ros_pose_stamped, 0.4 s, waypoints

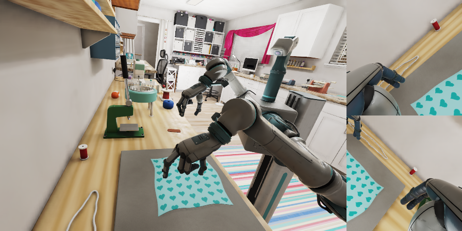R 426 201 193, 0 1 -100, 84 54 0, 56, tips 15 14 122, 23 85 123, 6 85 123, -9 31 77, -18 32 69. L 404 493 124, 7 4 -100, -91 -41 -8, 93, tips 15 7 122, 24 -101 120, 6 -102 123, -9 -31 78, -19 -33 70. Camera 402 848 431, 13 -92 -37, -98 -19 11
right_pose: {position: {x: 0.4262, y: 0.2008, z: 0.1935}, orientation: {x: -0.479, y: -0.878, z: -0.003, w: 0.001}}
right_gripper: {position: 0.0561}
right_thumb: {thumb_x: 0.0154, thumb_y: 0.0139, thumb_z: 0.1219}
right_index: {index_x: 0.0234, index_y: 0.0851, index_z: 0.1230}
right_middle: {middle_x: 0.0060, middle_y: 0.0849, middle_z: 0.1228}
right_ring: {ring_x: -0.0086, ring_y: 0.0312, ring_z: 0.0768}
right_little: {little_x: -0.0183, little_y: 0.0319, little_z: 0.0695}
left_pose: {position: {x: 0.4042, y: 0.4933, z: 0.1243}, orientation: {x: -0.840, y: 0.542, z: -0.019, w: 0.037}}
left_gripper: {position: 0.0931}
left_thumb: {thumb_x: 0.0150, thumb_y: 0.0068, thumb_z: 0.1220}
left_index: {index_x: 0.0239, index_y: -0.1011, index_z: 0.1200}
left_middle: {middle_x: 0.0059, middle_y: -0.1019, middle_z: 0.1228}
left_ring: {ring_x: -0.0086, ring_y: -0.0311, ring_z: 0.0778}
left_little: {little_x: -0.0186, little_y: -0.0326, little_z: 0.0699}

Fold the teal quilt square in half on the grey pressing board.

right_pose: {position: {x: 0.4350, y: 0.2589, z: 0.1225}, orientation: {x: -0.482, y: -0.876, z: -0.006, w: 0.000}}
right_gripper: {position: 0.0567}
right_thumb: {thumb_x: 0.0153, thumb_y: 0.0104, thumb_z: 0.1221}
right_index: {index_x: 0.0238, index_y: 0.0854, index_z: 0.1229}
right_middle: {middle_x: 0.0060, middle_y: 0.0853, middle_z: 0.1231}
right_ring: {ring_x: -0.0087, ring_y: 0.0316, ring_z: 0.0773}
right_little: {little_x: -0.0182, little_y: 0.0325, little_z: 0.0717}
left_pose: {position: {x: 0.3726, y: 0.4816, z: 0.0899}, orientation: {x: -0.841, y: 0.542, z: -0.006, w: 0.014}}
left_thumb: {thumb_x: 0.0151, thumb_y: 0.0079, thumb_z: 0.1215}
left_index: {index_x: 0.0238, index_y: -0.1013, index_z: 0.1195}
left_middle: {middle_x: 0.0059, middle_y: -0.1022, middle_z: 0.1227}
left_ring: {ring_x: -0.0086, ring_y: -0.0311, ring_z: 0.0777}
left_little: {little_x: -0.0175, little_y: -0.0321, little_z: 0.0697}
